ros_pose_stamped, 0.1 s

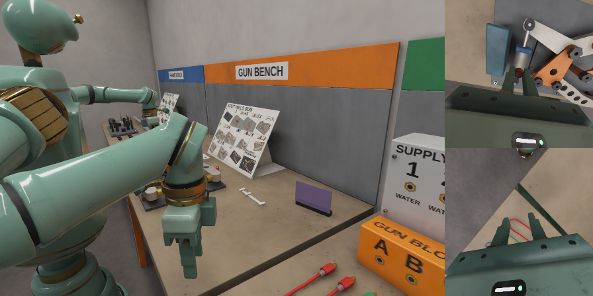R 271 -450 981, 0 0 -100, 56 83 0, 39. L 406 371 985, 1 0 -100, 0 -100 0, 17. Base. Camera 167 -782 1287, 44 84 -30, 88 -48 -6
right_pose: {position: {x: 0.2709, y: -0.4499, z: 0.9814}, orientation: {x: -0.291, y: -0.957, z: 0.000, w: 0.000}}
right_gripper: {position: 0.0387}
left_pose: {position: {x: 0.4056, y: 0.3713, z: 0.9849}, orientation: {x: -1.000, y: 0.001, z: -0.006, w: 0.001}}
left_gripper: {position: 0.0166}
base: {forward: 0.0000, left: 0.0000, turn_left: 0.000}

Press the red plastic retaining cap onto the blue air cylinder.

right_pose: {position: {x: 0.2709, y: -0.4499, z: 0.9815}, orientation: {x: -0.290, y: -0.957, z: 0.000, w: 0.000}}
left_pose: {position: {x: 0.3566, y: 0.3700, z: 0.9845}, orientation: {x: -1.000, y: 0.001, z: 0.000, w: 0.000}}
left_gripper: {position: 0.0005}
base: {forward: 0.0000, left: -0.0001, turn_left: 0.000}
